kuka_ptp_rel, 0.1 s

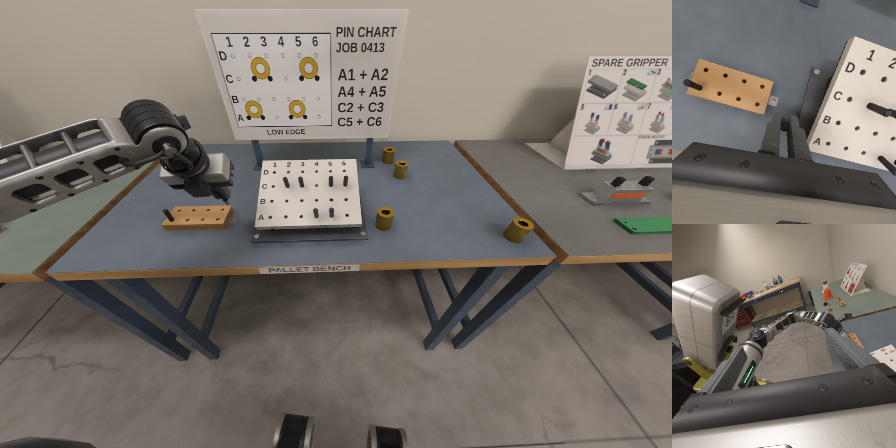R joints 86 34 -29 82 -38 88 -22, 379 -107 520, -31 94 -16, 95 28 -15, 110. L joints 73 63 -69 110 -120 81 57, 511 314 127, 48 10 -87, 21 -98 1, 11. Torso joints 378. Base. Head 6 44. Camera 122 9 434, 71 7 -70, 10 -99 0

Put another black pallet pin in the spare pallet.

R: PTP_REL {A1 0.13, A2 -0.04, A3 -0.01, A4 -0.13, A5 0.01, A6 0.04, A7 0.04}
L: PTP_REL {A1 1.65, A2 -2.26, A3 -2.29, A4 2.51, A5 -2.22, A6 1.48, A7 4.11}
L: GRIP(0.0)
